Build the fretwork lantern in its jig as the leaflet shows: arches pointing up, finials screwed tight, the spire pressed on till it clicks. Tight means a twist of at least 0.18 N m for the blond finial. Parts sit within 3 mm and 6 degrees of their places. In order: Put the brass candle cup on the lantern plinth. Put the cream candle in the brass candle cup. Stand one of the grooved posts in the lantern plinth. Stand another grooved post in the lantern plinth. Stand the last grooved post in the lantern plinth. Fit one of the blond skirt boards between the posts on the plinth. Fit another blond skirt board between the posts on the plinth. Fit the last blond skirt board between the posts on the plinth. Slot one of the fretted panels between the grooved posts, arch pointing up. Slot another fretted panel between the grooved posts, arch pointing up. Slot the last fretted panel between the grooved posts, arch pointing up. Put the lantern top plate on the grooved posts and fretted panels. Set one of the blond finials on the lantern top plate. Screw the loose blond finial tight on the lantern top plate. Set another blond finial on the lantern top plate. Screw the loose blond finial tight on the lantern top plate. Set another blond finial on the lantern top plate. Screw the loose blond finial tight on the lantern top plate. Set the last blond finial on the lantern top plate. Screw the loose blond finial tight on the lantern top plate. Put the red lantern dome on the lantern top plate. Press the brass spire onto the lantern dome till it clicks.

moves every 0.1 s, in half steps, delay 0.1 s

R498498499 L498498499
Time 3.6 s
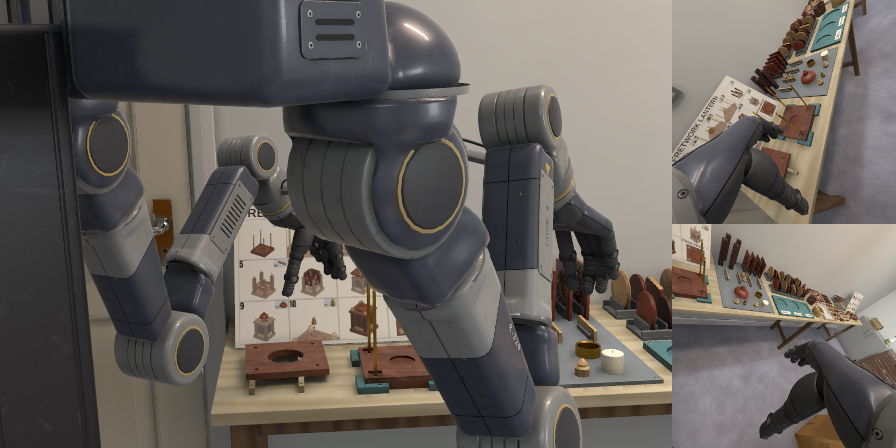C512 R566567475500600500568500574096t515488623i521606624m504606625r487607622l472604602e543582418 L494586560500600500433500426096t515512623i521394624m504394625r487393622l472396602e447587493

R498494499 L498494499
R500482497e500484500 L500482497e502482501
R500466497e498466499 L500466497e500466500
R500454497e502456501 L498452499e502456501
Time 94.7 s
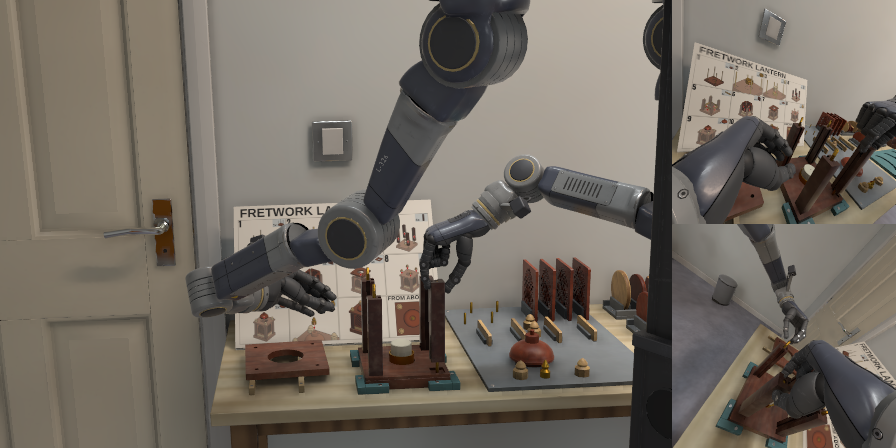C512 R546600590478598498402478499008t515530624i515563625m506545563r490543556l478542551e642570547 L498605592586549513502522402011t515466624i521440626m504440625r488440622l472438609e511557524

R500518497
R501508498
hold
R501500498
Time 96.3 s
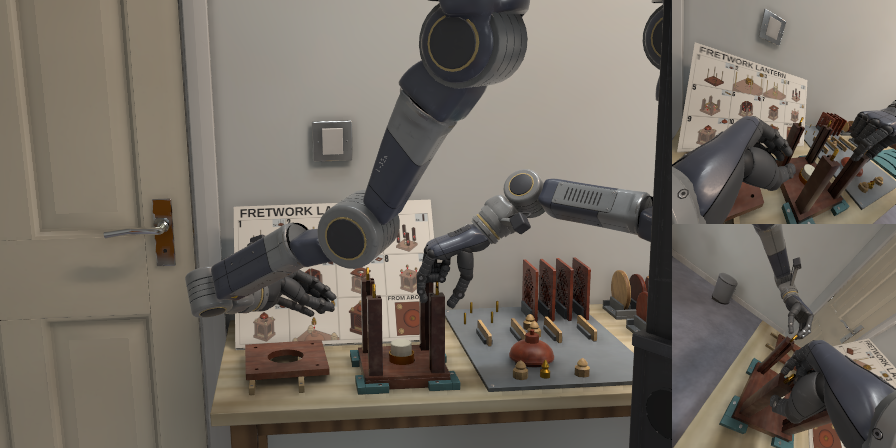C512 R546604590478597498403478499020t515522624i516571625m506544569r490541562l479539556e643570547 L498605592586549513502522402011t515466624i521440626m504440625r488440622l472438609e511557524

Rm500500505r500500502l500500502
R500496497m500500506r500500502l501499502
R501476498m500500505r500500502l501499503
R501454498m500500504r500500502
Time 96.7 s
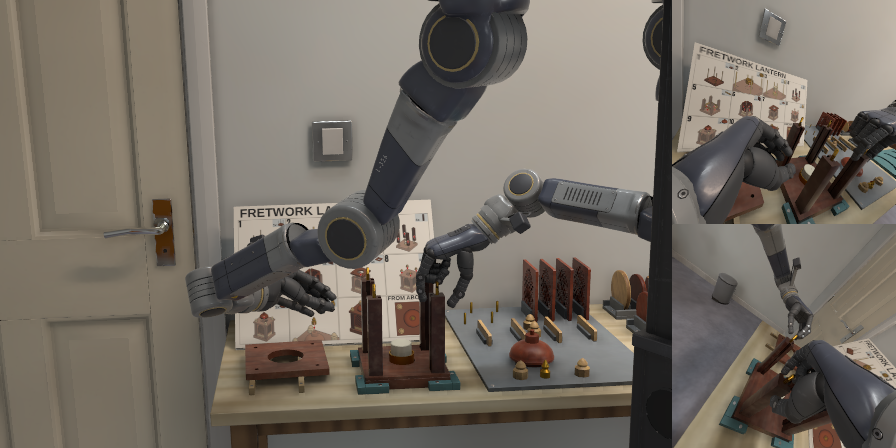C512 R546602590478597498403478499021t515522624i515572625m506544576r490541565l479539558e642570547 L498605592586549513502522402011t515466624i521440626m504440625r488440622l472438609e511557524

R503444503m500500501r500499501
R508450509501500498500m500500498r500499501
R518472525501500496500m500499498
R529498543501500493500m500500498
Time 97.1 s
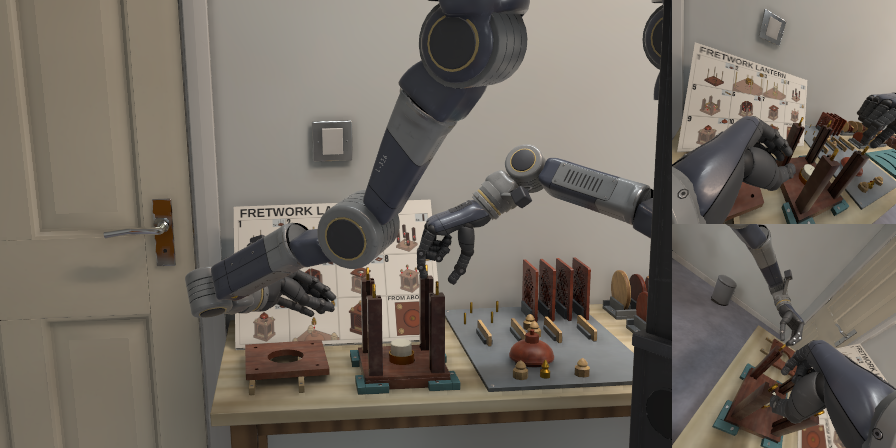C512 R548593592479598499402479499021t515522624i515572625m506543576r490540566l479539560e640571549 L498605592586549513502522402011t515466624i521440626m504440625r488440622l472438609e511557524

R541518563499498492500
R547532574501498490500m500500499
R551536579502498488500
R552536581502498488500
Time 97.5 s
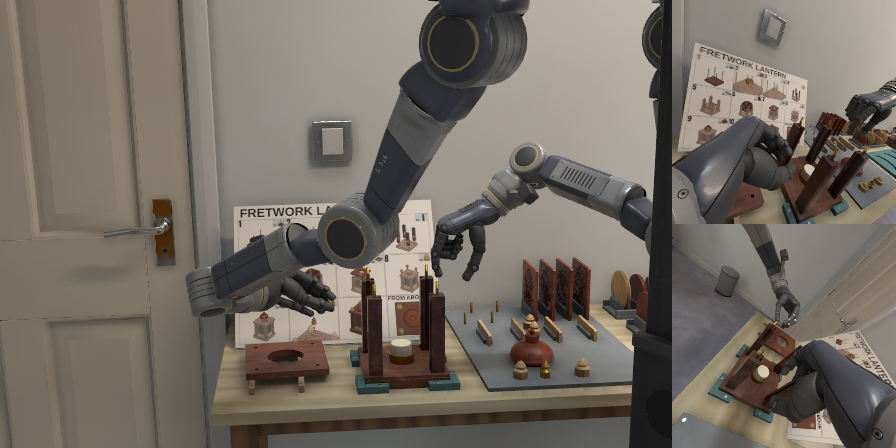C512 R557599608486599499401486498021t515522624i515572625m506543575r490540566l479539560e635571554 L498605592586549513502522402011t515466624i521440626m504440625r488440622l472438609e511557524

R551536579502498488500
R550540577502498488500
R550546571501498490500
R548550564501498490500
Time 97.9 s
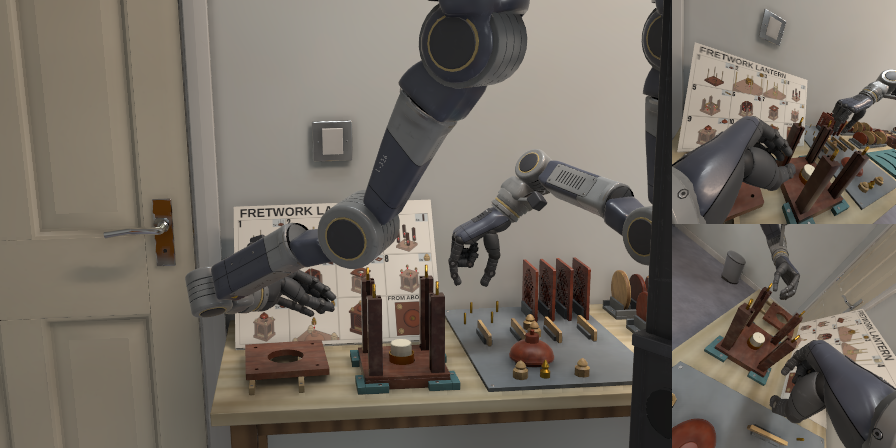C512 R568608625494600499400494496021t515522624i515572625m506543575r490540566l479539560e630571562 L498605592586549513502522402011t515466624i521440626m504440625r488440622l472438609e511558524

R540558555502498491500
R531564544504498493500
R520564530
R511558515
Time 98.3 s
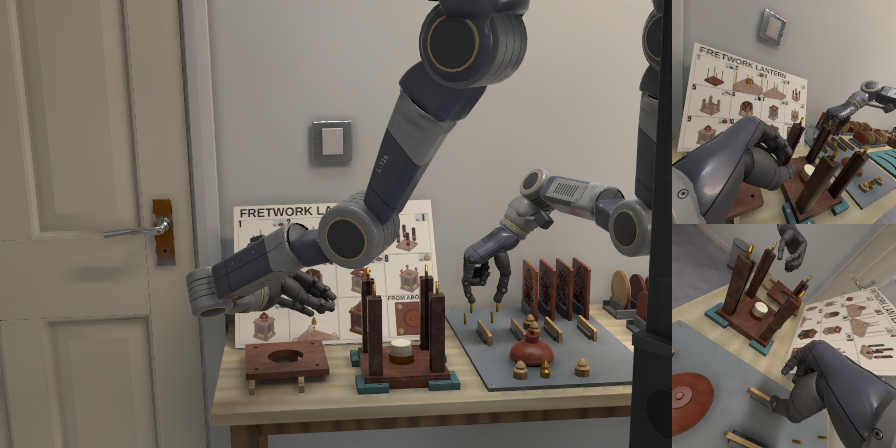C512 R575622635499600500400499494021t515522624i515572625m506543575r490540566l479539560e627570569 L498605592586549513502522402011t515466624i521440626m504440625r488440622l472438609e512558524

R505534504
R503510500
hold
hold
hold
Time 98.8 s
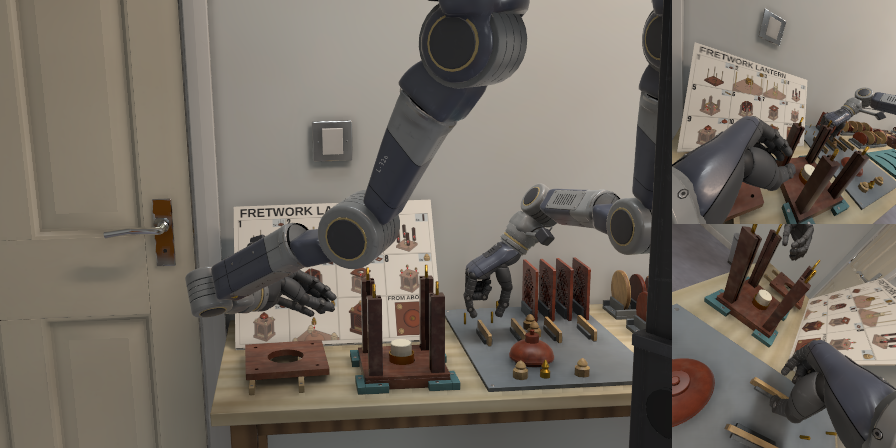C512 R576626636499600500400500495021t515522624i515572625m506543575r490540566l479539560e627569569 L498605592586549513502522402011t515466624i521440626m504440625r488440622l472438609e512558524

hold
Rt500496501i501505502m500500504
Rt500486502i500516502m499504521
Rt500475501i506526501m498527543
Rt500472498i506525498m499549544
Rt500480497i506517497m500556526
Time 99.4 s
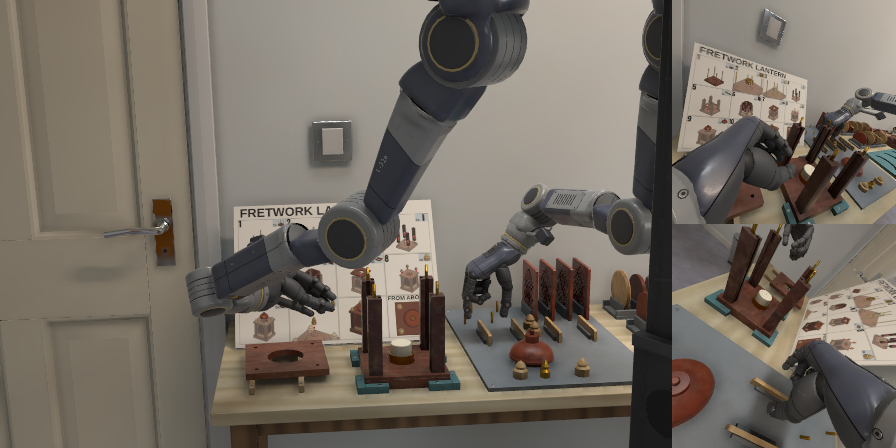C512 R576626636500600500400500494058t515502626i518595627m504557610r490540566l479539560e627570569 L498605592586549513502522402011t515466624i521440626m504440625r488440622l472438609e512558524

Ri504508498m502534506
Rm502518499
hold
Rt500503501i501494501m500494500
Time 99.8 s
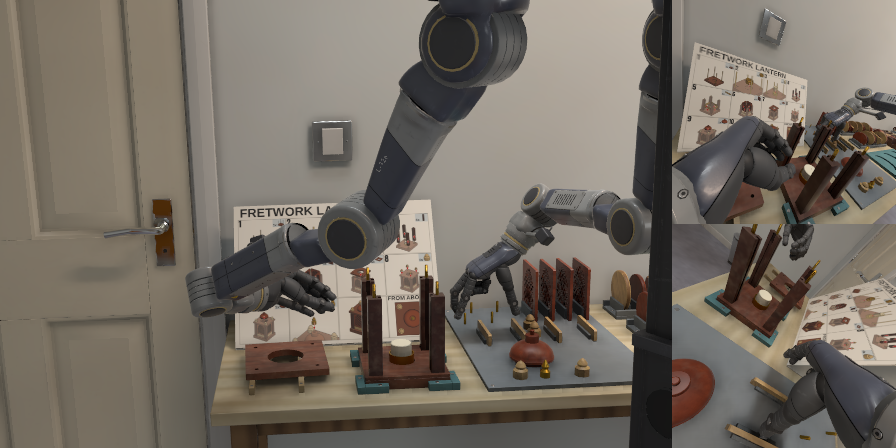C512 R576626636500600500400500494096t515488623i523606624m506604625r490540566l479539560e627570569 L498605592586549513502522402011t515466624i521440626m504440625r488440622l472438609e512558524

Rt500511501i500485501m500487500
Ri500486501m500487500
Rt500512500i500489500m500488500
Rt500511500i500489500m500488500
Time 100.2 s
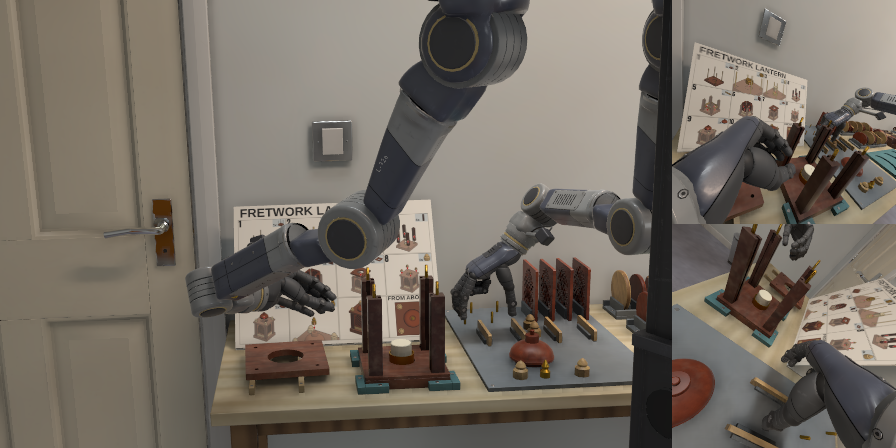C512 R576626636499600500400500495078t515499624i523591626m506592625r490540566l479539560e627570569 L498605592586549513502522402011t515466624i521440626m504440625r488440622l472438609e512558524

Rt500513500i500489500m500488500
Rt500513500i500489500m500488500
Rt500511500i500488500m500488500
Rt500510500i500488500m500488500
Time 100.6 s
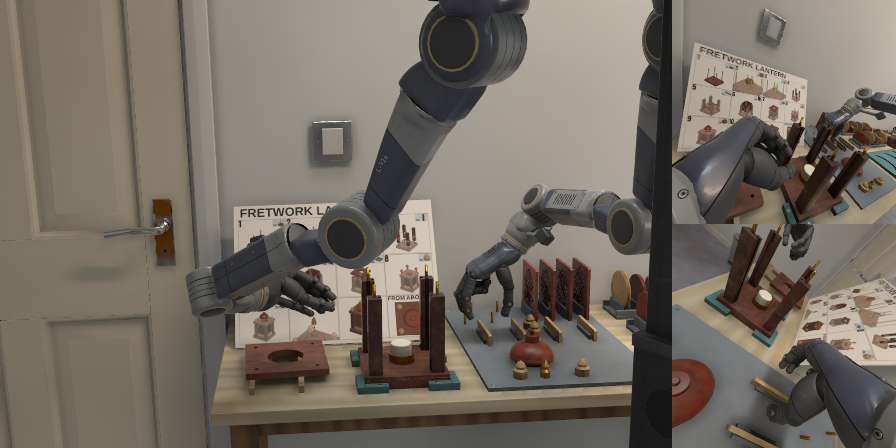C512 R576626636500600500400500495048t515514624i523577626m506576625r490540566l479539560e627570569 L498605592586549513502522402011t515466624i521440626m504440625r488440622l472438609e512558524

Rt500510500i500489500m500489500
Rt500510500i500494500m500495500
Rt501500500m500499500
Rt501505499i500495499m500496499r500500499l500501499
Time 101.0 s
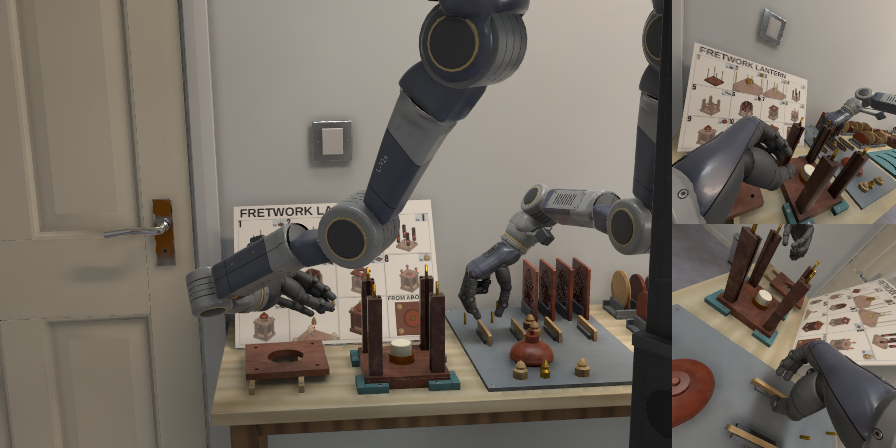C512 R576626636500600500400500495024t515526625i523565626m506565625r490540566l479539560e627570569 L498605592586549513502522402011t515466624i521440626m504440625r488440622l472438609e512558524

Rt500502500i500499500m500499500r499500500l500501500
Rt500507499i500497499m500498499r500500499
Rt500502500i500501500m500501500r500500501l500500501
Rt500503500i500499500m500499500r501500500
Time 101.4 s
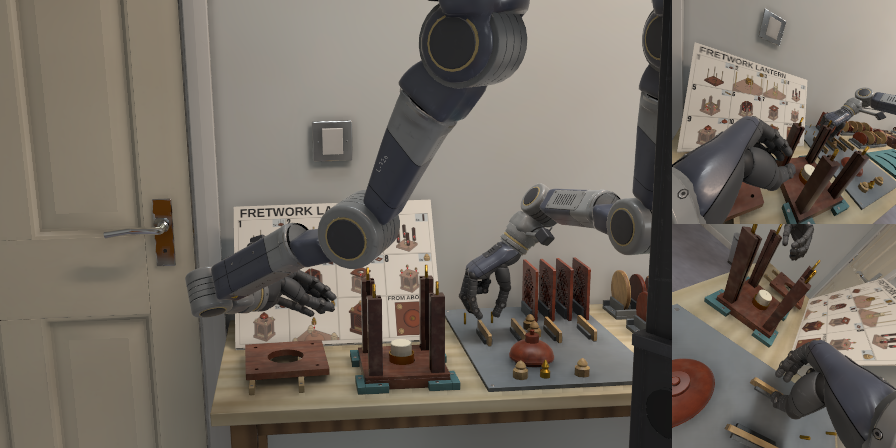C512 R576626636500600500400500495018t515529624i523562625m506563624r490540566l479540559e627570569 L498605592586549513502522402011t515466624i521440626m504440625r488440622l472438609e512558524

Rt501507498i500497499m500496499r500500498l500500498
Rt500501500i500499500m500499500r500500499l501500500
Rt500498501i500502501m500502501r500500501
R501502498l500500501
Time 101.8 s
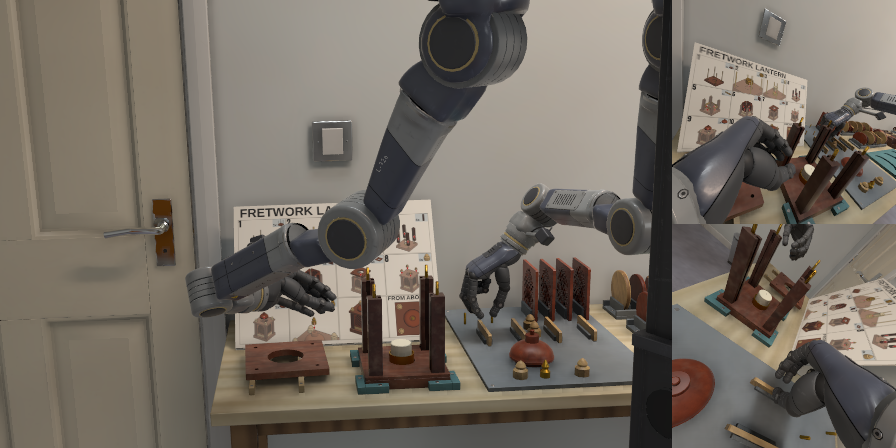C512 R576626636499600500400500495013t516533623i524561625m506561624r490540565l479539559e627570569 L498605592586549513502522402011t515466624i521440626m504440625r488440622l472438609e512558524

R500512497498500499500i500502500
R500524497
R503530497
R503528497
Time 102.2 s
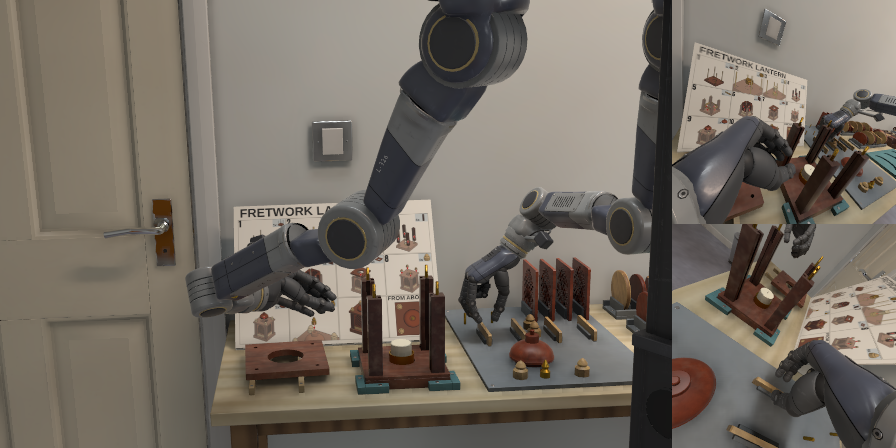C512 R576630636500600499400500494019t515530625i524563625m506564625r490540566l479539560e627569570 L498605592586549513502522402011t515466624i521440626m504440625r488440622l472438609e512558524

R501526498
R503522500
R503512500
hold
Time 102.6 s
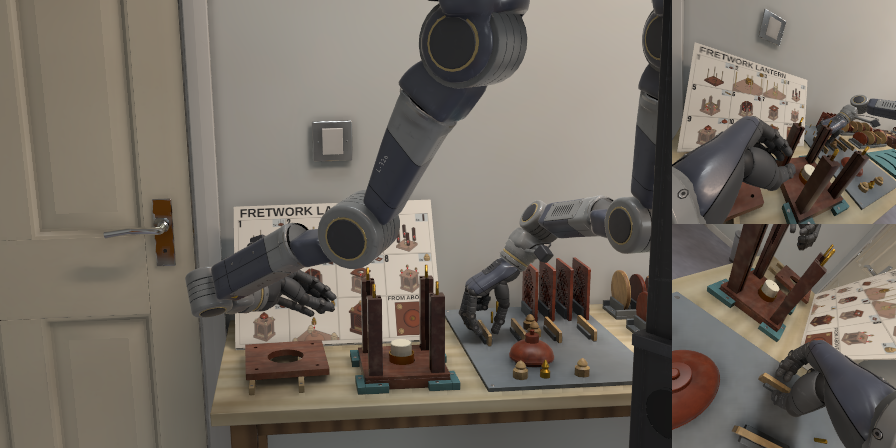C512 R576635636500600499400500495019t515530625i524564625m506564625r490540566l479539560e627569570 L498605592586549513502522402011t515466624i521440626m504440625r488440622l472438609e512558524

R501500498
hold
hold
R501498498
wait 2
Rt500506500i500496500m500496500
Rm500495500
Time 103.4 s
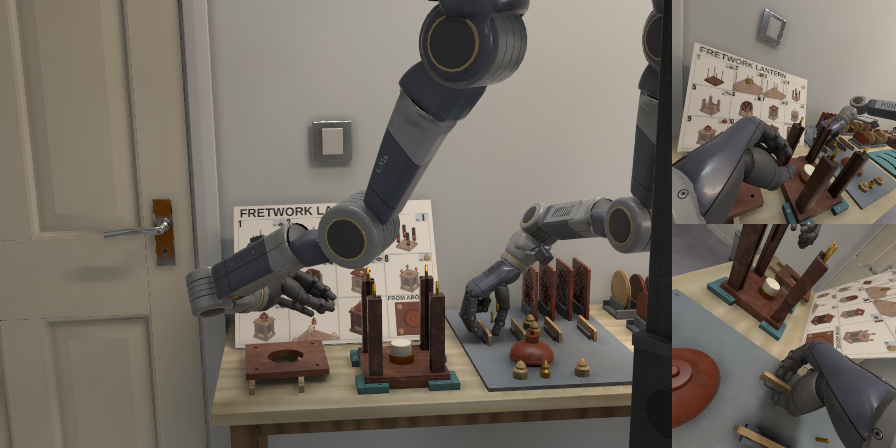C512 R576636636500600500400500495017t515531625i524563625m506563625r490540566l479539560e627569570 L498605592586549513502522402011t515466624i521440626m504440625r488440622l472438609e512558524

Rt500506500i500495500m500495500
Rt500506500i500495500m500495500
Rt500505500i500495500m500495500
Rt500505500i500495500m500500499
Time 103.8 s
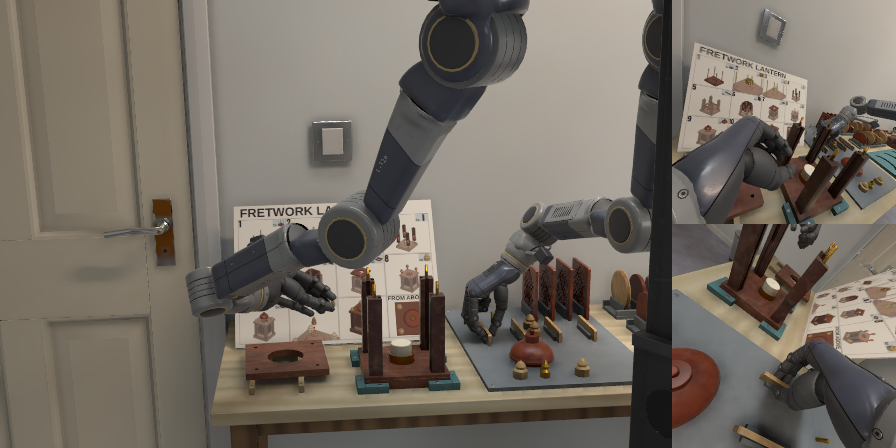C512 R576636636500600500400500494004t515538625i524557626m507558626r490540566l479539560e627569570 L498605592586549513502522402011t515466624i521440626m504440625r488440622l472438609e512558524

Rt500504498i500498499m500497498
Rt500510496i499496498m499494497r500500498l500500498
Rt501516494i498493497m499492497r500500497
Rt502517494i498492497m499492497l501500497
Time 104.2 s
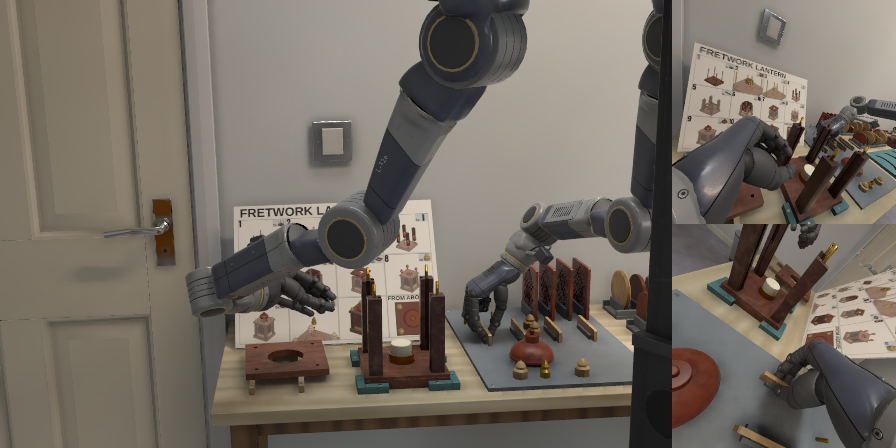C512 R576636636500600500400500495001t515540624i524556625m506556625r490540565l478539558e627569570 L498605592586549513502522402011t515466624i521440626m504440625r488440622l472438609e512558524

Rt502516494i498491497r500500497
Rr500500497l501501498
R501494498r500500497l500500498
R501470498r500500497l500500498
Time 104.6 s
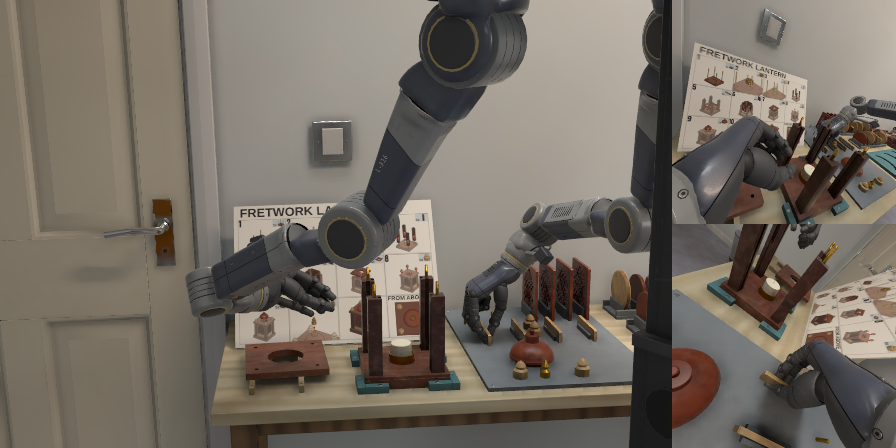C512 R576635636500600500400500495001t515540624i523556625m506556625r490540561l479540555e627569570 L498605592586549513502522402011t515466624i521440626m504440625r488440622l472438609e512558524

R501444493
R492426478m500492496r500501497l500501498
R483420462
R474424444
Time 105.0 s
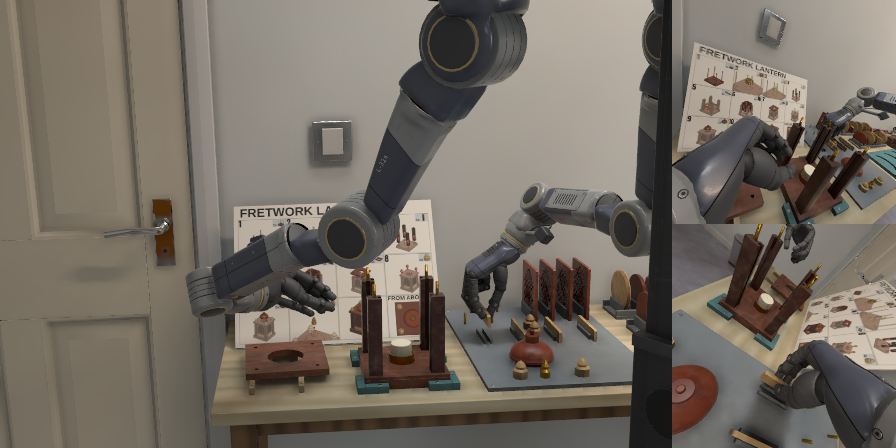C512 R574621631500600500400500495001t515540624i523556625m506556625r491541558l479541553e628570566 L498605592586549513502522402011t515466624i521440626m504440625r488440622l472438609e512558524

R466432429r499501498l500501498
R460442417
R457448414
R451448422t501516494r500502499
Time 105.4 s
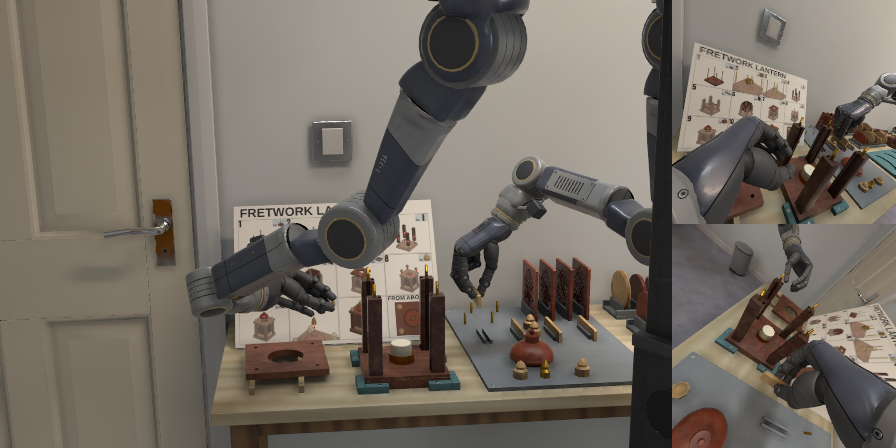C512 R566607615500600500400500495001t515540624i523556625m506556625r490541556l478542551e633571557 L498605592586549513502522402011t515466624i521440626m504440625r488440622l472438609e511558524

R442444433
R436440446
R433438459
R439450470
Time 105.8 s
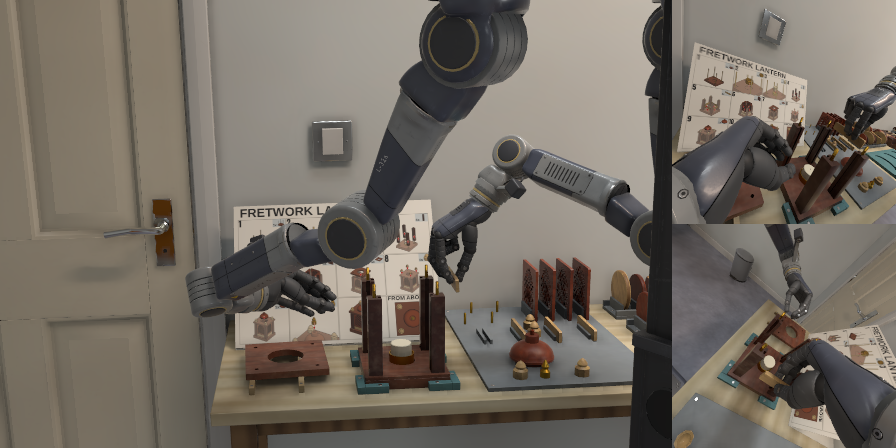C512 R552595602500600500400500495001t515540624i523556625m506556625r490543556l478542551e631571560 L498605592586549513502522402011t515466624i521440626m504440625r488440622l472438609e511557524

R451468480
R473498488
R493522496
R501522498
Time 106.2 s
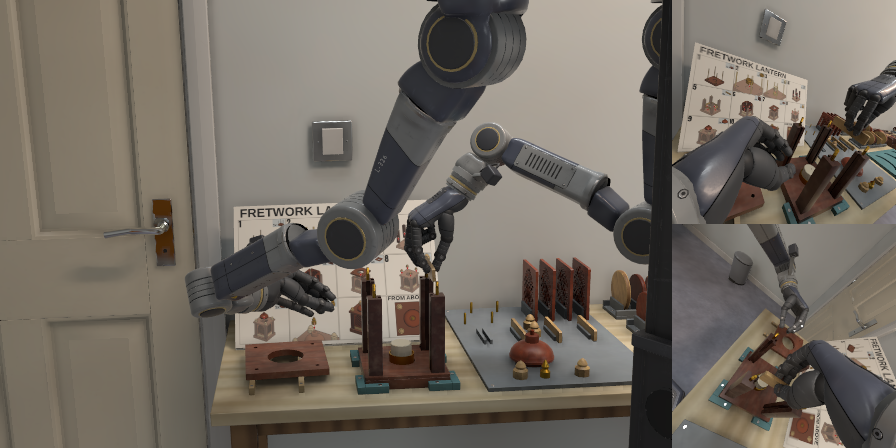C512 R544593600501600500400501494001t515540624i523556625m506556625r490543556l478542551e628571563 L498605592586549513502522402011t515466624i521440626m504440625r488440622l472438609e512558524

hold
R503500500500500500500
R503498500
hold
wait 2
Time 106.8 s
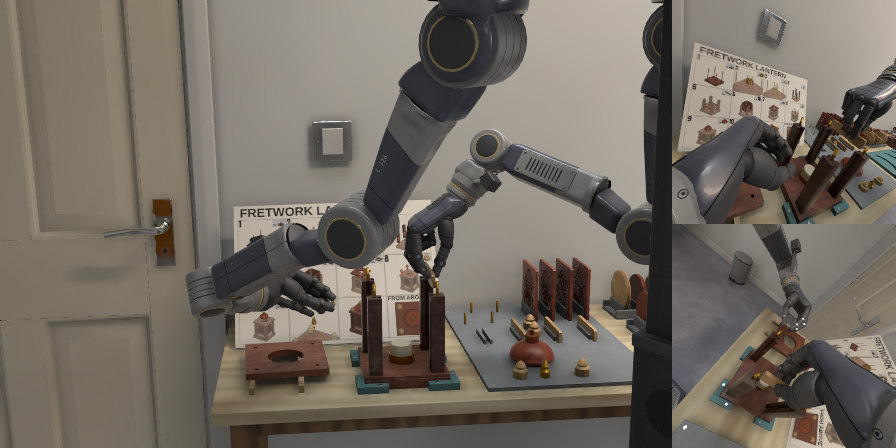C512 R544594600501600499400501495001t515540624i523556625m506556625r490543556l478542551e628571562 L498605592586549513502522402011t515466624i521440626m504440625r488440622l472438609e511558524

R506502500500500503500
R508506499502498507500
R510508501502498510500
R510508501501498508500
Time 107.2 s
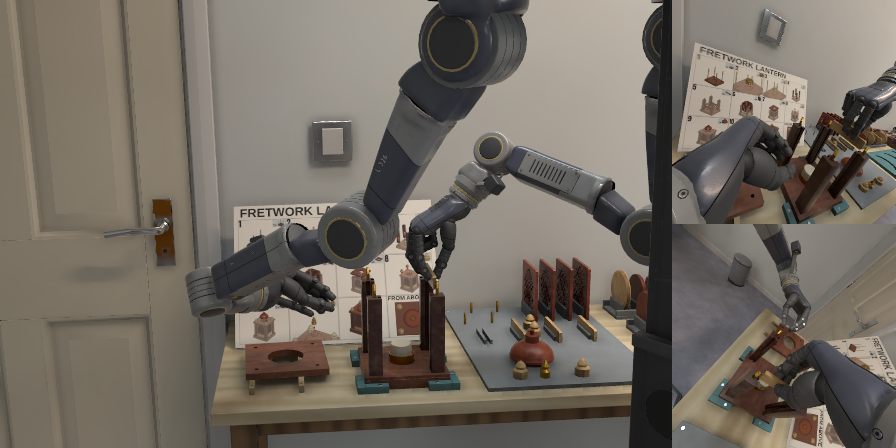C512 R545595600496600500400496494001t515540624i523556625m506556625r490543556l478542551e630571560 L498605592586549513502522402011t515466624i521440626m504440625r488440622l472438609e511558524

R507508501
R504508501
R500508500
R500508500
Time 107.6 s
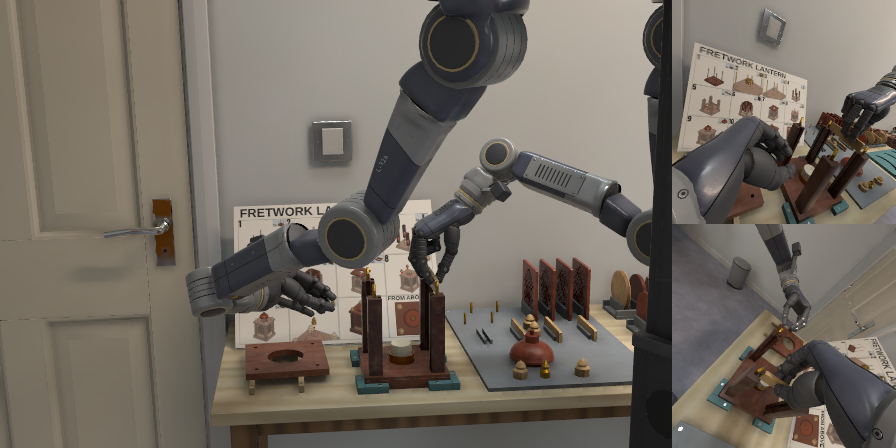C512 R546597600495600500400495493001t515540624i523556625m506556625r490543556l478542551e631571559 L498605592586549513502522402011t515466624i521440626m504440625r488440622l472438609e511558524

R501508498
R503506500
hold
hold
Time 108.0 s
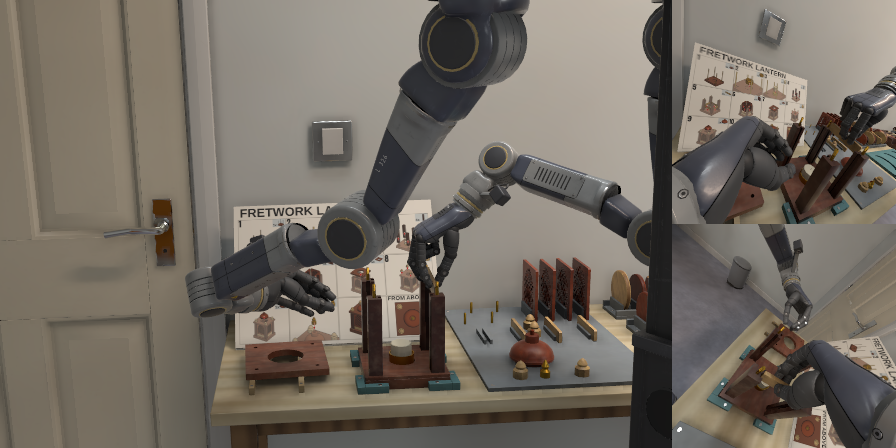C512 R546599600495600500400495493001t515540624i523556626m506556625r490543556l478542551e631571559 L498605592586549513502522402011t515466624i521440626m504440625r488440622l472438609e511558524

hold
R503496500
R503492500
R503488500
R504488498
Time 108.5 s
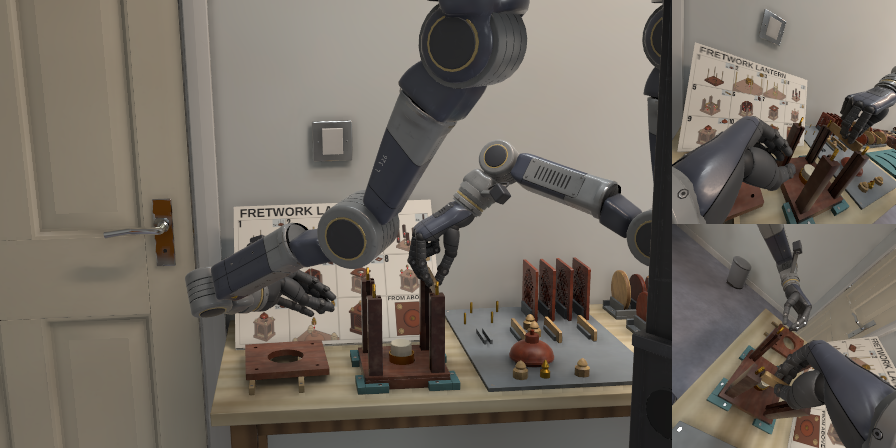C512 R546597600495600500400495493001t515540624i523556626m506556625r490543556l478542551e631571559 L498605592586549513502522402011t515466624i521440626m504440625r488440622l472438609e511557524

R503492500492500501500
R503496500484498500500
R502502501487498500500
R500506500
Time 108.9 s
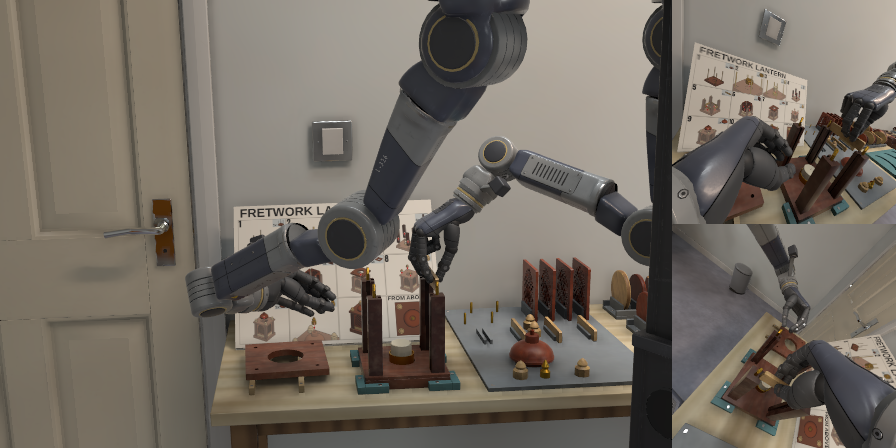C512 R546597600495600493400494493001t515540624i523556625m506556625r490543556l478542551e629571561 L498605592586549513502522402011t515466624i521440626m504440625r488440622l472438609e511558524

R501508498
R503508497
R503508497
R503508497
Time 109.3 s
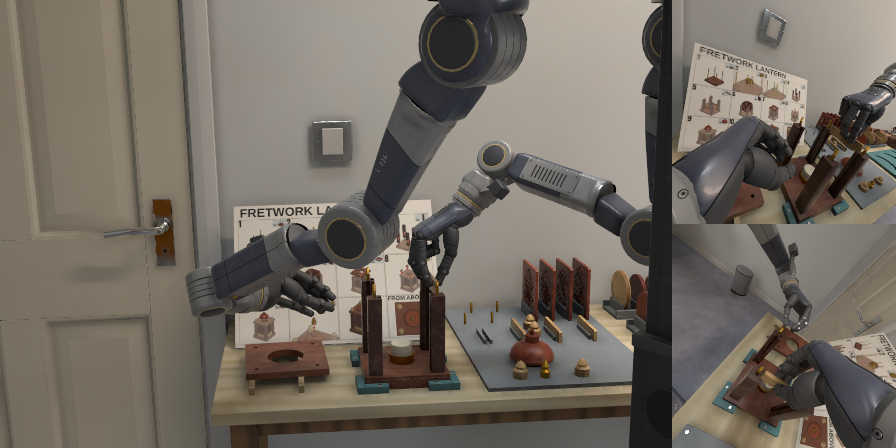C512 R546599600495600492400494493001t515540624i523556625m506556625r490543556l478542551e630571561 L498605592586549513502522402011t515466624i521440626m504440625r488440622l472438609e512558524

hold
hold
hold
R501516498505500497500t501514494
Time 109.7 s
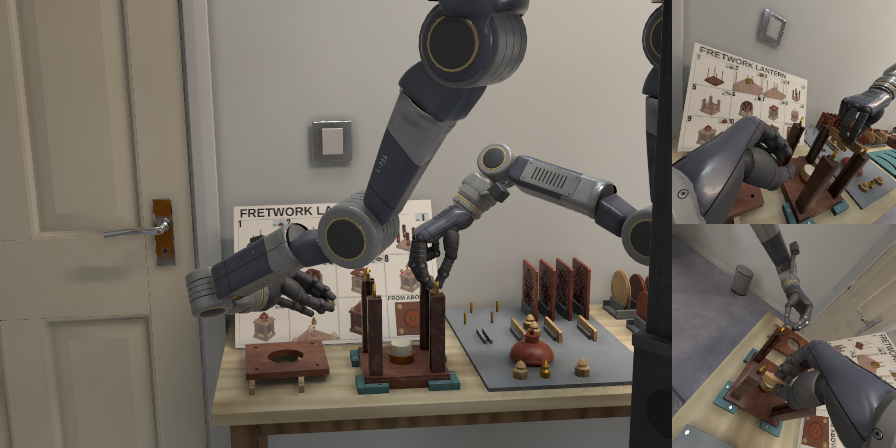C512 R546599600495600492400494493001t515540624i523556625m506556625r490543556l478542551e630571561 L498605592586549513502522402011t515466624i521440626m504440625r488440622l472438609e511558524

R501534498508502494500
R501544498509502492500t501513495m500493497
R503546500511502493500i499492497
R503558500
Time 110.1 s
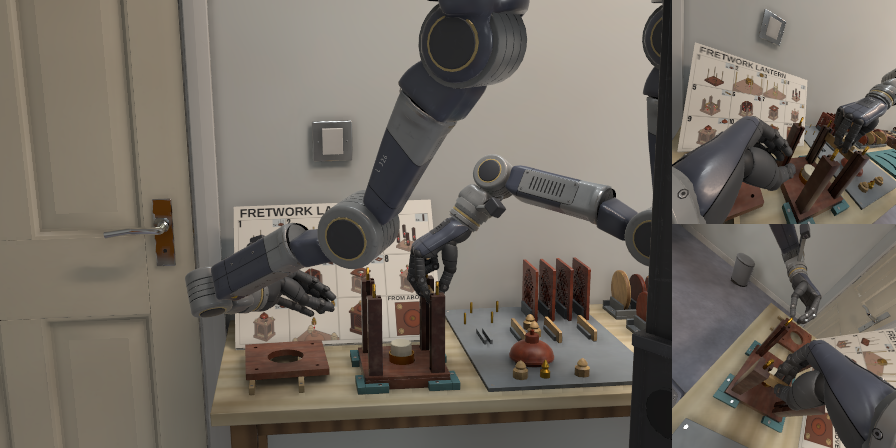C512 R546608600500600499400500494001t515540624i524556625m507556625r490543556l478542551e631571559 L498605592586549513502522402011t515466624i521440626m504440625r488440622l472438609e511558524

R503570500
R504576498
R504576498500500500500
R504560498
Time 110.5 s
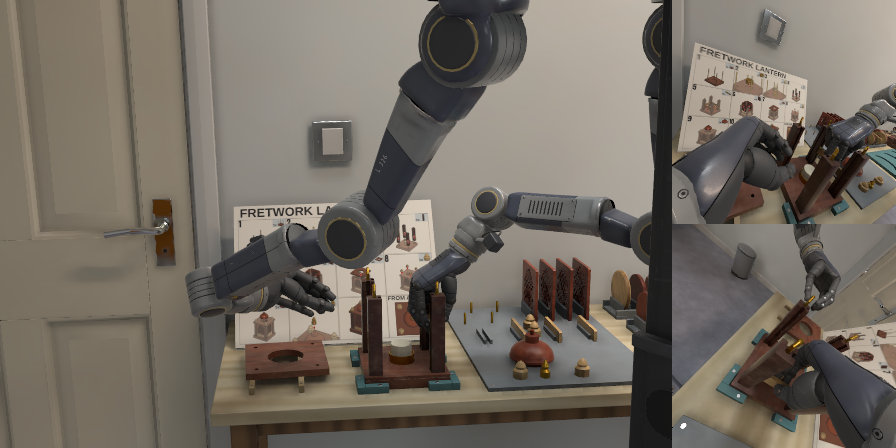C512 R546624600501600500400501494001t515539624i524556625m507556625r490543556l478542551e632571558 L498605592586549513502522402011t515466624i521440626m504440625r488440622l472438609e511558524

R504542498
R504528498
R506520500
R504510501
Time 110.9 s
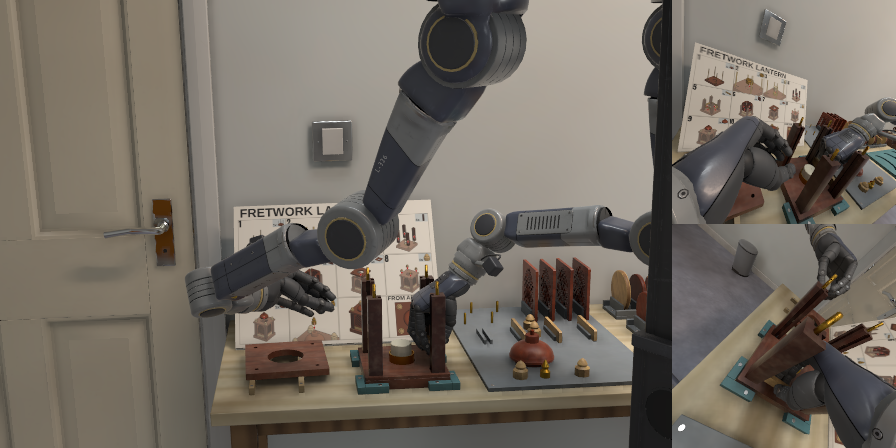C512 R546631600500600500400500494001t515540624i524556625m507556625r490543556l478542551e632571558 L498605592586549513502522402011t515466624i521440626m504440625r488440622l472438609e511558524

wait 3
Rt500506498i499496498m499497498
Rt500499500i500499500m500499500
Rt500498500i500501500m500501500
R504500498t500497500i500503500m500503500
